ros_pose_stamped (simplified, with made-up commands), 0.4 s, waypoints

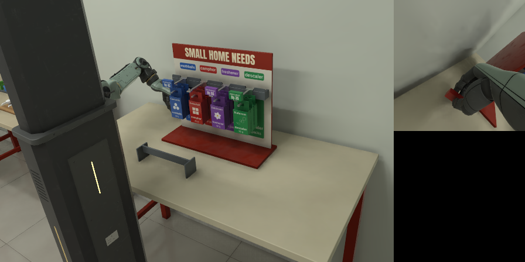R 134 -671 810, -13 -1 -99, -94 -31 13, 9, tips 20 40 148, 31 68 150, 9 68 149, -13 52 68. Base. Camera -966 440 1522, 58 -66 -47, -78 -62 -9
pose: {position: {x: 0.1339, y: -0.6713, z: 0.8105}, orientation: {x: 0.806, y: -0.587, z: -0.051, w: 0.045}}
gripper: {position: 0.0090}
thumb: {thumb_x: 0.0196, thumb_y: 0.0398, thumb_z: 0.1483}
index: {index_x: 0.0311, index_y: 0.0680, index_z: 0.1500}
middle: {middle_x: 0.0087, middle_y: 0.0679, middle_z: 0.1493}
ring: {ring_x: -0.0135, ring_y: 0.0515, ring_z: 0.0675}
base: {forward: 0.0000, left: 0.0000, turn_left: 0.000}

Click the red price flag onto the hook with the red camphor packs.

pose: {position: {x: 0.2049, y: -0.6184, z: 0.8078}, orientation: {x: 0.810, y: -0.586, z: -0.029, w: 0.027}}
gripper: {position: 0.0000}
thumb: {thumb_x: 0.0214, thumb_y: 0.0548, thumb_z: 0.1431}
index: {index_x: 0.0296, index_y: 0.0605, index_z: 0.1475}
middle: {middle_x: 0.0080, middle_y: 0.0610, middle_z: 0.1463}
ring: {ring_x: -0.0134, ring_y: 0.0507, ring_z: 0.0681}
base: {forward: 0.0001, left: 0.0000, turn_left: 0.000}
